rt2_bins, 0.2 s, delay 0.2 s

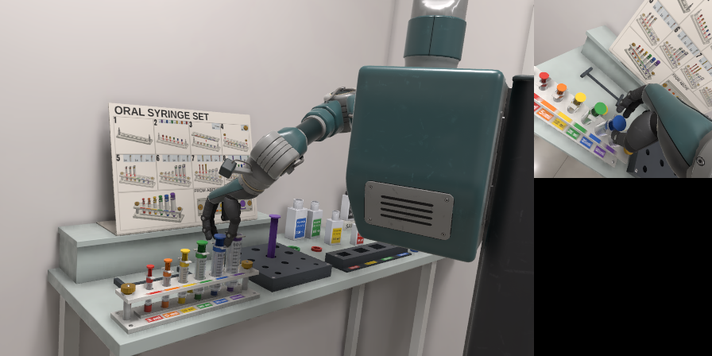R 447 -94 142, 6 -2 -100, 98 -18 6, 31, tips 15 23 124, 24 69 126, 6 67 125, -10 42 58, -22 41 53. Base. Camera -87 645 411, 50 -85 -15, -85 -52 10

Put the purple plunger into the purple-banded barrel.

0 128 127 137 128 128 127 158 128 129 128 128 130 128 128 130 128 128 127 130 128 128 128 128 128 128
